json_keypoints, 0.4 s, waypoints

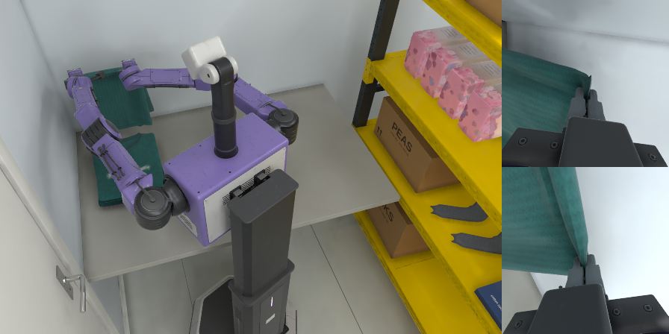R 780 -86 385, 84 -35 -41, 37 -17 91, 7. L 863 108 384, 89 -23 -41, 38 -16 91, 7. Base. Camera -640 509 1423, 50 -44 -75, -66 -75 0
{"right": {"points": [679.3, -43.3, 433.8, 775.0, -83.5, 372.2, 785.2, -88.1, 397.0]}, "left": {"points": [756.8, 135.3, 433.3, 868.1, 105.9, 396.9, 857.9, 110.2, 372.1]}, "base": [0.0, 0.0, 0.000]}

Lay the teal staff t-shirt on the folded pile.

{"right": {"points": [677.2, -41.9, 379.7, 771.9, -82.1, 316.7, 781.6, -86.2, 338.6]}, "left": {"points": [754.9, 135.0, 379.7, 865.0, 106.0, 339.5, 854.5, 110.4, 316.0]}, "base": [-0.2, 0.0, 0.000]}
